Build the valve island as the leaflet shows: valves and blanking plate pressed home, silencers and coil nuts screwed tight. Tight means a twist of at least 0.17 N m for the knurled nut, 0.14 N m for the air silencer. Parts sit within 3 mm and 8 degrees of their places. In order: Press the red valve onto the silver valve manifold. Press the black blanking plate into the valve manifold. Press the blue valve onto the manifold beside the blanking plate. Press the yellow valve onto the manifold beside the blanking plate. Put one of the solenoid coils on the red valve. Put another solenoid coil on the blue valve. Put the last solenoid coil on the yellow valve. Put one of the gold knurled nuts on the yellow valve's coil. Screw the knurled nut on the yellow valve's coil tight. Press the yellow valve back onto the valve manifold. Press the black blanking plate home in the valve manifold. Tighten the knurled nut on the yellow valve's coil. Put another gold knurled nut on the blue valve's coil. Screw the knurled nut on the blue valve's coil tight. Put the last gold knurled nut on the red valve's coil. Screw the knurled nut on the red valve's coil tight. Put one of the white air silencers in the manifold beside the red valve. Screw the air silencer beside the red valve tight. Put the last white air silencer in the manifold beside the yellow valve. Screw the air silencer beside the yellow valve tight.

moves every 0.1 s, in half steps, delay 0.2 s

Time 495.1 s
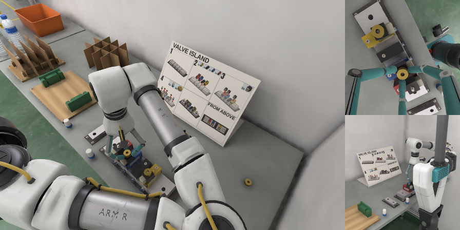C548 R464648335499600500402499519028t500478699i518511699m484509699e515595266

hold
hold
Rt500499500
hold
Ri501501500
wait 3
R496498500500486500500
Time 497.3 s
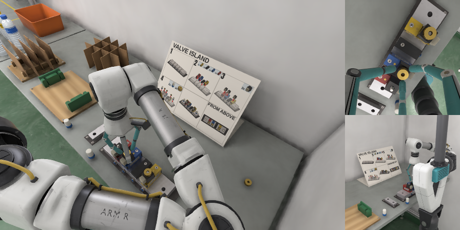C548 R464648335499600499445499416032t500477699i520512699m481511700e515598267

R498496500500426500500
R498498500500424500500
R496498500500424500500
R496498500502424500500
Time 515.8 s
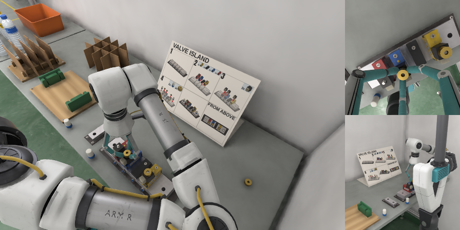C548 R464648335499600500468500405020t500485699i515508700m486509700e515605269

R496496500500598500500i489496496
R496496498500598500500
R496496498500596500500
R496496500500596500500
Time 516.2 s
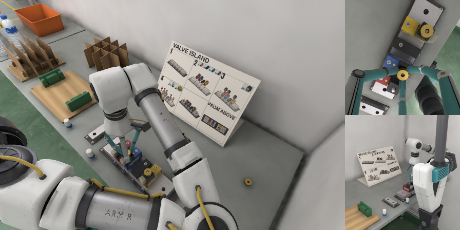C548 R464648335498600500420499440020t500485699i514508700m486508700e515605269

R498496500498598500500
R498496500498598500500
R496496500498598500500
R496496500500596498500
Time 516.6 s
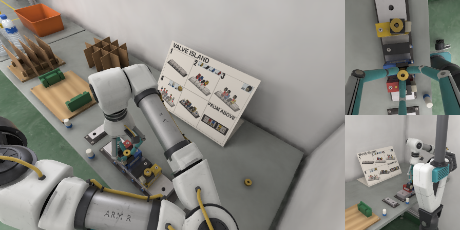C548 R464648335499600500400499496020t500485699i514508699m485508700e515604268

R496496500500578498500
R496496500500548500500
hold
hold
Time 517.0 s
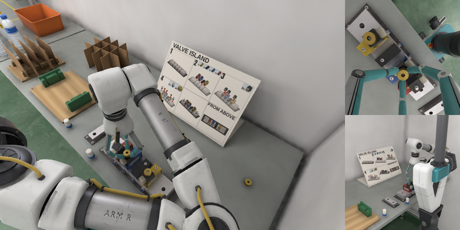C548 R464648335499600501412499547020t500485699i514508700m486509700e515604269

hold
R496498500t500506498i492496497m507494497
Rt500502499i497499499m502498499
Rt500499500i501500500m499500500
Rt500499500i501501500m499501500
Rt500498500i501501500m498501500
Rt500498500i502501500m498501500
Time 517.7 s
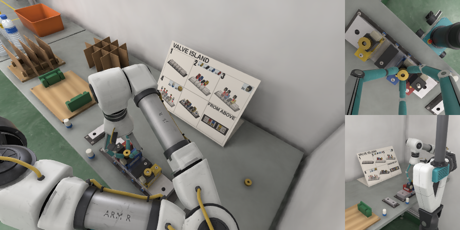C548 R464648335499600501414499551024t500483699i516509700m484510700e515604268

Rt500496500i504502500m496502500
Rt500496500i503502500
hold
hold
hold
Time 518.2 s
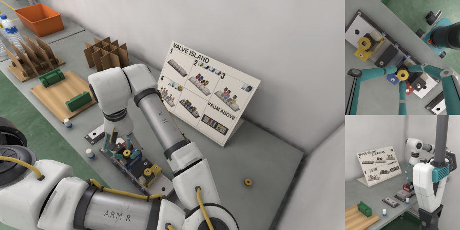C548 R464648335499600501414499551033t500478699i520511700m480512700e515604268

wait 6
R496498500500486500500
R496498500500462500500
R496498500500440500500
R496498500500428500500
R496498500500426500500
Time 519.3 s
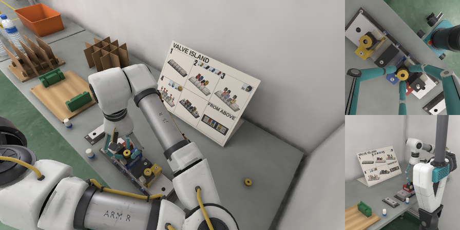C548 R464648335499600501408499540033t500478699i520511700m480512700e515604269

R496496500502424500500
R498496500502424500500
R498496500502424500500
R496498500500426498500
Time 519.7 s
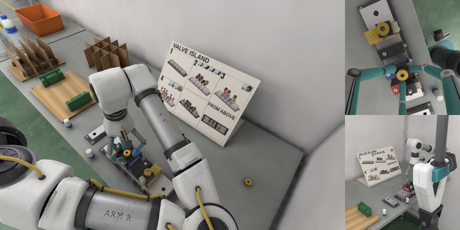C548 R464648335498600500400498495033t500478699i520511700m480512700e514605269

R496498500500426498500
R496498500500426500500
R498498500500424500500
R498498500500424500500
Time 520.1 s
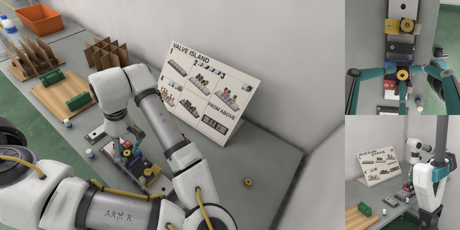C548 R464648335499600500413499450033t500478699i520511700m480512700e514606270

R496498500502424500500
R496498500502426500500
R496498500502426500500
R496498500500426500500
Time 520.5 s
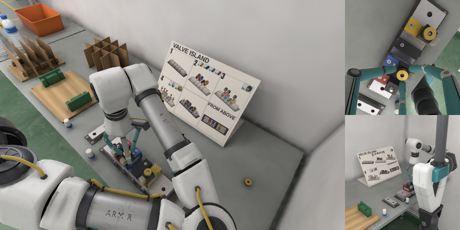C548 R464648335498600500445499417033t500478699i520511700m480512700e514607270

R494498503500424500500
R496498500500424500500
R496498500502424498500
R498498500502426498500
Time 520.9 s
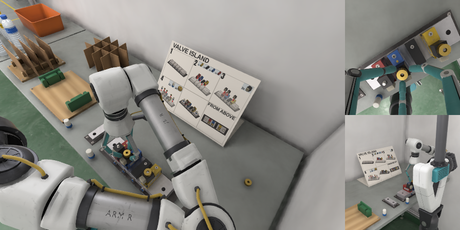C548 R464648335498600499488499401033t500478699i520511700m480512700e514608271

R496498500500426500500
R496498500500426500500
R496498500500424500500
R498496500500424500500
